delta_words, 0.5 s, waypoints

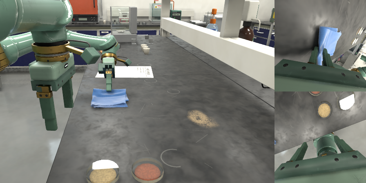R -165 229 432, 0 100 0, -5 0 -100, 90. L -113 342 848, 4 75 -66, 6 -66 -75, 18. Camera 363, 0 38 92, 100 -1 0

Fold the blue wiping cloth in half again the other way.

R right 0 L up 3 near 3 tipaway 0 open 1
